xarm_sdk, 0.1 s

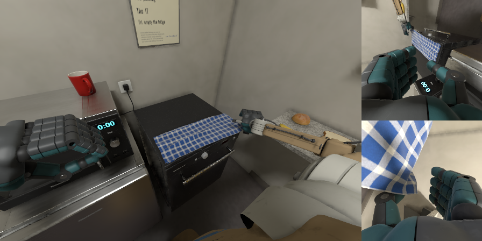R 422 -787 27, 56 -64 -52, 35 -39 85, 47, tips 0 -38 181, 43 34 183, 14 34 183, -14 34 183, -43 34 183. L 391 47 310, 8 -85 -52, -10 51 -86, 26, tips 0 27 180, 43 -24 183, 14 -24 183, -14 -24 183, -43 -24 183. Head -31 39. Camera 95 -48 576, 66 -40 -63, -52 -85 0
right.set_servo_cartesian([421.7, -787.5, 26.5, 121.4, 0.3, 41.2])
right.set_gripper_position(253)
right.move_thumb(0.0, -37.9, 180.6)
right.move_index(42.7, 34.5, 183.2)
right.move_middle(14.2, 34.5, 183.2)
right.move_ring(-14.2, 34.5, 183.2)
right.move_little(-42.7, 34.5, 183.2)
left.set_servo_cartesian([391.0, 47.5, 309.8, -121.1, -2.3, -173.2])
left.set_gripper_position(141)
left.move_thumb(0.0, 27.5, 180.2)
left.move_index(42.7, -24.3, 183.3)
left.move_middle(14.2, -24.3, 183.3)
left.move_ring(-14.2, -24.3, 183.3)
left.move_little(-42.7, -24.3, 183.3)
head.move(-31.5, 39.0)

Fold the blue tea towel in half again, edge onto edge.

right.set_servo_cartesian([421.8, -786.5, 25.6, 121.5, 0.4, 41.2])
right.set_gripper_position(208)
right.move_thumb(0.0, -32.9, 180.6)
right.move_index(42.7, 30.5, 183.2)
right.move_middle(14.2, 30.5, 183.2)
right.move_ring(-14.2, 30.5, 183.2)
right.move_little(-42.7, 30.5, 183.2)
left.set_servo_cartesian([391.0, 47.6, 309.8, -121.1, -2.3, -173.2])
left.set_gripper_position(143)
left.move_thumb(0.0, 27.5, 180.3)
left.move_middle(14.2, -24.8, 183.3)
left.move_ring(-14.2, -24.8, 183.3)
head.move(-31.4, 39.0)
